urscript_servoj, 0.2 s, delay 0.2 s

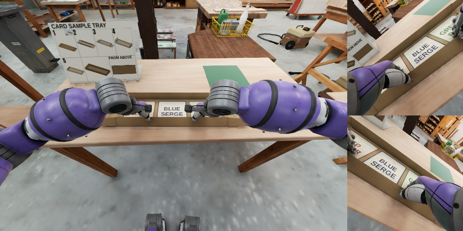R joints 98 43 -84 124 48 -87 80, 445 -93 868, -19 0 -98, 98 0 -19, 25, tips 35 70 107, 22 106 124, 4 115 124, -12 107 122. L joints 76 48 -57 127 43 -93 63, 443 144 868, -19 0 -98, -98 1 19, 24, tips 35 -68 106, 21 -106 124, 5 -107 125, -12 -107 121. Torso joints 400. Base. Camera 169 3 1273, 62 3 -78, 4 -100 0
servoj([1.7119, 0.7584, -1.4600, 2.1671, 0.8356, -1.5200, 1.3928]) # right
rq_move(187) # right
set_thumb([0.035, 0.070, 0.107]) # right
set_index([0.022, 0.106, 0.124]) # right
set_middle([0.004, 0.115, 0.124]) # right
set_ring([-0.012, 0.107, 0.122]) # right
servoj([1.3183, 0.8448, -0.9999, 2.2162, 0.7473, -1.6254, 1.1068]) # left
rq_move(192) # left
set_thumb([0.035, -0.068, 0.106]) # left
set_index([0.021, -0.106, 0.124]) # left
set_middle([0.005, -0.107, 0.125]) # left
set_ring([-0.012, -0.107, 0.121]) # left
set_torso([0.400])
set_base([0.000, 0.000, 0.0000])

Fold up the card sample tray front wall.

servoj([1.6677, 0.7718, -1.4931, 2.1989, 0.7193, -1.4976, 1.4314]) # right
rq_move(195) # right
set_thumb([0.035, 0.070, 0.108]) # right
set_middle([0.004, 0.109, 0.126]) # right
servoj([1.2684, 0.8592, -1.0250, 2.2306, 0.6514, -1.5741, 1.1334]) # left
rq_move(236) # left
set_thumb([0.031, -0.078, 0.099]) # left
set_middle([0.006, -0.101, 0.127]) # left
